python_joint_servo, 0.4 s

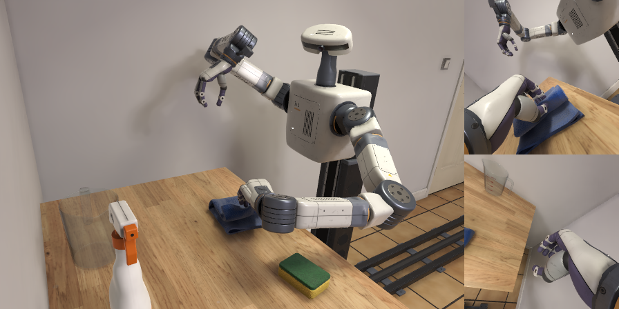R joints 121 21 -84 100 -95 100 -95, 501 -19 266, -1 0 -100, 99 -14 -1, 31, tips 15 24 124, 21 70 125, 4 70 125, -13 71 122, -28 73 109. L joints 52 57 -41 73 139 -99 -83, 494 298 49, -13 -56 -82, 18 80 -57, 3, tips 17 -41 122, 21 -61 126, 4 -59 126, -13 -53 122, -27 -54 109. Torso joints 627. Camera 915 981 521, -41 -83 -38, -90 43 4
right.servo_j([2.120, 0.367, -1.460, 1.741, -1.652, 1.742, -1.664])
right.gripper.move(0.031)
right.move_thumb(0.015, 0.024, 0.124)
right.move_index(0.021, 0.070, 0.125)
right.move_middle(0.004, 0.070, 0.125)
right.move_ring(-0.013, 0.071, 0.122)
right.move_little(-0.028, 0.073, 0.109)
left.servo_j([0.912, 0.990, -0.719, 1.277, 2.434, -1.730, -1.455])
left.gripper.move(0.003)
left.move_thumb(0.017, -0.041, 0.122)
left.move_index(0.021, -0.061, 0.126)
left.move_middle(0.004, -0.059, 0.126)
left.move_ring(-0.013, -0.053, 0.122)
left.move_little(-0.027, -0.054, 0.109)
torso.move(0.627)

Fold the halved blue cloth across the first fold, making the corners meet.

right.move_middle(0.004, 0.071, 0.126)
right.move_ring(-0.012, 0.071, 0.122)
right.move_little(-0.028, 0.073, 0.110)
left.servo_j([0.911, 0.960, -0.729, 1.247, 2.416, -1.768, -1.490])
left.gripper.move(0.000)
left.move_thumb(0.017, -0.051, 0.118)
left.move_index(0.020, -0.049, 0.122)
left.move_middle(0.004, -0.052, 0.123)
